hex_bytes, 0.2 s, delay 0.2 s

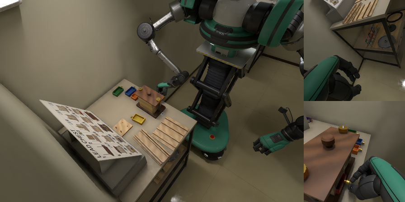R -28 836 696, -30 89 -36, -76 1 65, 0, tips 15 38 124, 16 56 126, 7 43 74, -10 40 66, -22 40 59. L 457 827 336, 0 100 0, 98 0 18, 13, tips 15 -33 124, 24 -61 125, 7 -61 125, -10 -40 66, -21 -39 60. Base. Camera 1672, -7 78 63, 100 9 0

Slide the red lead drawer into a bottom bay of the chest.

8257FD819800800800FFF800800800800800800800800800800800800800800800800800800800800800DCD800800800800800800800800800800800800800800800800800800
